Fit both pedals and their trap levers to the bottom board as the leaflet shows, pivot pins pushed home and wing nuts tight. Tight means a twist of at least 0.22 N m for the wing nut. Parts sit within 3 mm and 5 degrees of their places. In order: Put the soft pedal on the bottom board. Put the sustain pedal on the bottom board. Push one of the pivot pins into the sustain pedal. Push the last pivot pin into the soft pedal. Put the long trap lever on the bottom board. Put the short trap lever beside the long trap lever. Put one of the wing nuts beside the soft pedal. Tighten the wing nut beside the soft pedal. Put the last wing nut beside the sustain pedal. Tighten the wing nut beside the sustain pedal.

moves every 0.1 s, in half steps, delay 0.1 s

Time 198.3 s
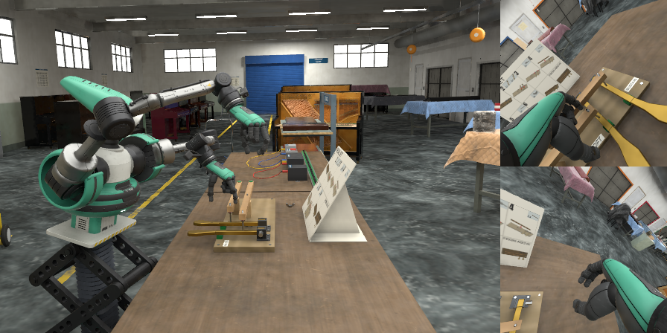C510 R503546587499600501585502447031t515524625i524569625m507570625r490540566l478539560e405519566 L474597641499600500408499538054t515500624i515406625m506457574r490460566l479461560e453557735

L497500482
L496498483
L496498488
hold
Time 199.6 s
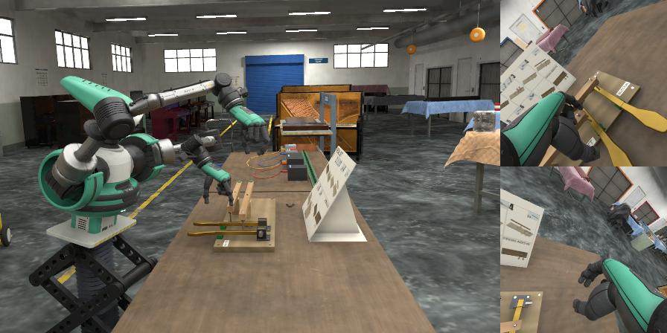C510 R503546586499600501585502447031t515524625i524569625m507570625r490540566l478539560e405519566 L471597635499600501408499538054t515500624i515406625m506457574r490460566l479461560e457556729

hold
L491500501
L485498503
L483498507e496494505
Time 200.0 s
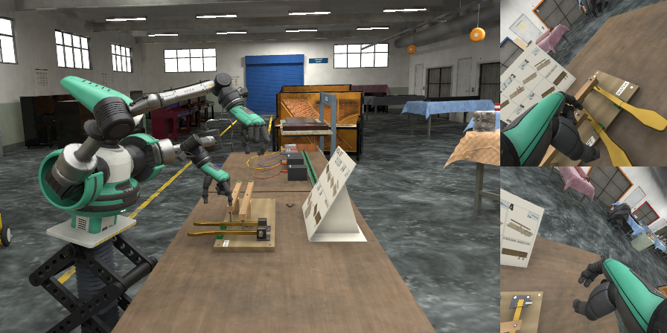C510 R503546586499600501585502447031t515524625i524569625m507570625r490540566l478539560e405519566 L470597635499600500408499538054t515500624i515406625m506457574r490460566l479461560e457556729

L484498509e495492506
hold
hold
L500500500
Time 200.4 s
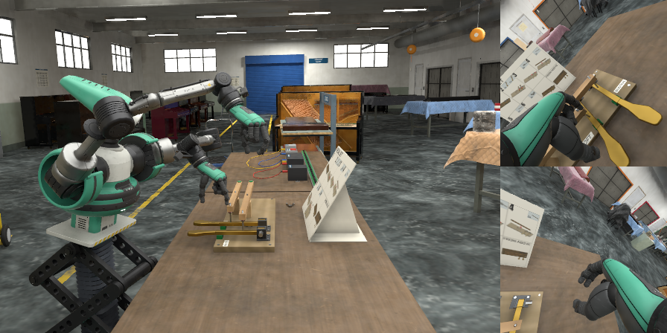C510 R503546587499600501585502447031t515524625i524569625m507570625r490540566l478539560e405518566 L467597636499600500408499538054t515500624i515406625m506457574r490460566l479461560e456555730

hold
L498498501
L495498506
L492500513
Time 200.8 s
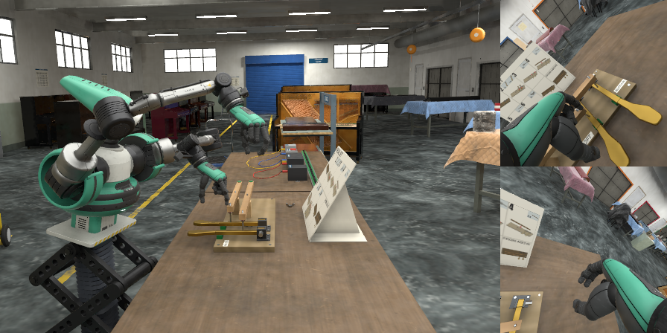C510 R503546586499600501585502447031t515524625i524569625m507570625r490540566l478539560e405518566 L467597636499600501408499538054t515500624i515406625m506457574r490460566l479461560e456555730

L493500517
L493500517
L496500512
hold
